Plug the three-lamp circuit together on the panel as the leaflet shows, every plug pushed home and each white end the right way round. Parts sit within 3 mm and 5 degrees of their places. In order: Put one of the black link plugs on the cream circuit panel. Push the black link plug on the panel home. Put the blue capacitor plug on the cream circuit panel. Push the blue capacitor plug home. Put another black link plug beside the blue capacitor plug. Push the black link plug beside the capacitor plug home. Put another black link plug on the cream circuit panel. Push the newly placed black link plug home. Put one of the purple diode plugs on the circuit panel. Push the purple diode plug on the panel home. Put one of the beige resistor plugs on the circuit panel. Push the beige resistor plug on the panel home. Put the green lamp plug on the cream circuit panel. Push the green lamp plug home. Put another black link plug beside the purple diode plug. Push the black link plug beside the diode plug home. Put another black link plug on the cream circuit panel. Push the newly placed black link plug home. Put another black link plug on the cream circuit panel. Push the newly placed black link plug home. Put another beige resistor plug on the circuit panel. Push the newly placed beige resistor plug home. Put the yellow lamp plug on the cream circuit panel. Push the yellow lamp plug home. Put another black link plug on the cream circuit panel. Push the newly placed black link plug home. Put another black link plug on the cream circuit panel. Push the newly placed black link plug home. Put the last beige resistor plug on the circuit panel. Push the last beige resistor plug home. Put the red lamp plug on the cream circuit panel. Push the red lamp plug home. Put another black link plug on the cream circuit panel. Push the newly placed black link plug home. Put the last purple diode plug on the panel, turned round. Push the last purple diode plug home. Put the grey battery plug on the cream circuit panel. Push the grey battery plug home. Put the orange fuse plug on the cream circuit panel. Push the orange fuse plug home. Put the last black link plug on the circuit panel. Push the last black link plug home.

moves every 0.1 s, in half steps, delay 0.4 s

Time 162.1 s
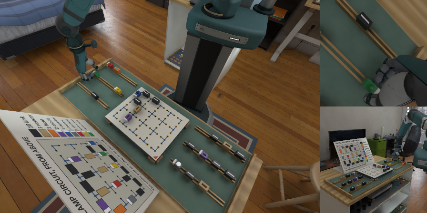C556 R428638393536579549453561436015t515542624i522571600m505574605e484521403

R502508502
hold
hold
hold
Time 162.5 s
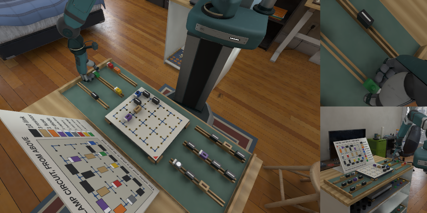C556 R429639394536579549453561436015t515542624i522571600m505574605e484522403

Rt502510496
hold
Rt503510496
Rt503509496
Rt504509496
hold
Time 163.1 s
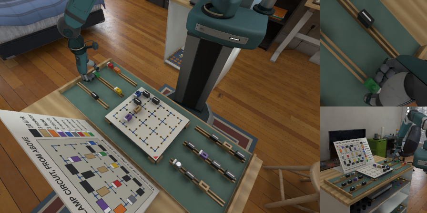C556 R429639394536579549453561436011t516546622i522571600m505574605e484522403

Rm500499500
hold
hold
hold
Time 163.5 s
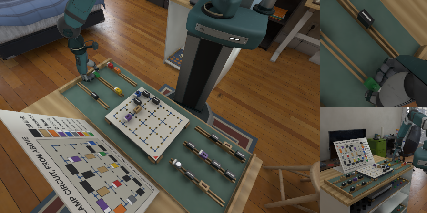C556 R429639394536579549453561436011t517547621i523572599m505575605e484521403

hold
R500504500
R500500500
R500496500
R500492500
R500488500
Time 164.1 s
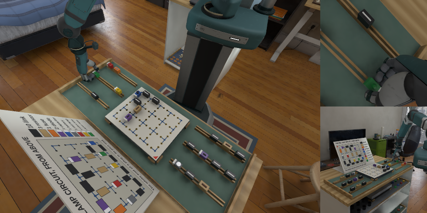C556 R429639394536579549453561436011t517548621i523572599m505575605e484521403

R500484500
R500480498
R502478498500498500500
R505478495500496500500
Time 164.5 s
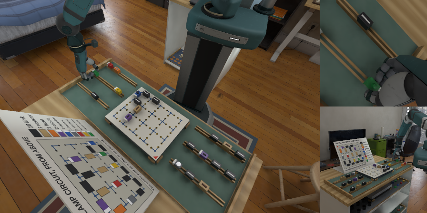C556 R429635394536580549453561436011t518548621i523573599m505575605e485519403

R509480495500494500500
R513482492500490500500
R519486490500488500500
R524492485500484500500
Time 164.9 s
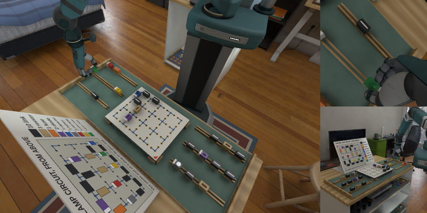C556 R429629393535580549453560435011t518548621i523573599m505575605e487514403

R528498480500480500500
R533502476500478498500
R537504473500474498500
R541506471500470500500
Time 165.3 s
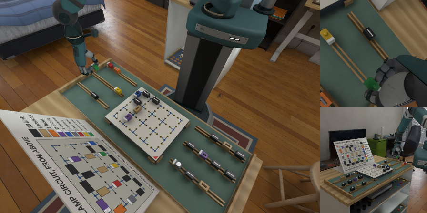C556 R433625391530580552460560431011t518548621i523573600m505575605e490508402

R544506468500470500500
R548508468500468500500
R548510468500468500500
R548510468500468498500
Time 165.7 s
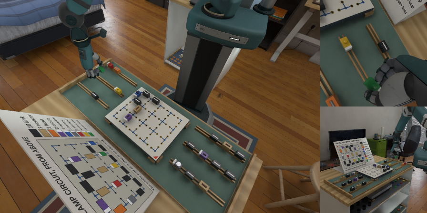C556 R441624385519580557474560425011t518548621i523573600m505575605e494503398

R546506468500468498500
R547506470500468500500
R549508470500466500500
R549508470500466500500
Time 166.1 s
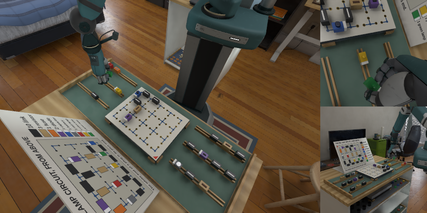C556 R451624378504580560494560421011t518548621i523573600m505575605e499498393

R546506468500468500500
R546508468500468498500
R545508470500468500500
R547508470500468500500
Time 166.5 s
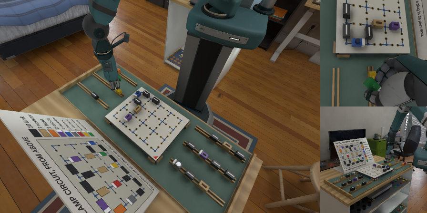C556 R461624372489580559514560422011t518548621i523573600m505575605e505494388

R547508470500468500500
R547508472500468500500
R547506472500468500500
R545506472502468498500
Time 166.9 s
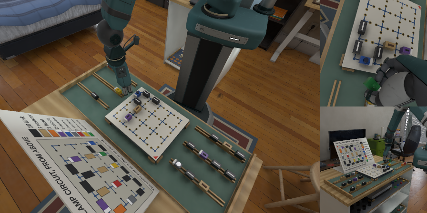C556 R471624365474580555533560428011t518548621i523573600m505575605e511492383

R539506473502470498500
R535508475500474500500
R532508480500478500500
R528510484500480500500
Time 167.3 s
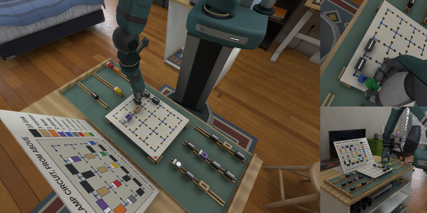C556 R481623357461580546552560440011t518548621i523573600m505575605e516489378

R522510485500484500500
R517510488500488500500
R513512490500490500500
R509518495500494500500
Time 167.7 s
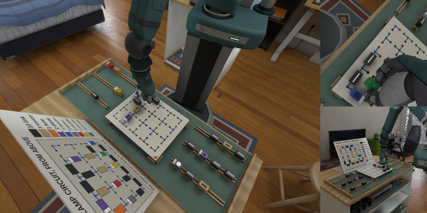C556 R488624353453580538562560450011t518548621i523573600m505575605e521488375

R506526497500496500500
R502532498
R500534498
R500532498
